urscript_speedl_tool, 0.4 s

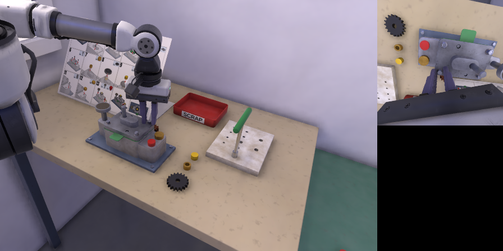R -83 417 605, 0 100 0, -99 0 10, 17. Base. Camera 517, 4 58 81, 100 -7 0

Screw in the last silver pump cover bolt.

speedl(in_tool([0.000, 0.000, 0.000, 0.00, 0.01, -1.97]), a=5)
rq_move(216)
set_base([0.000, 0.000, 0.000])
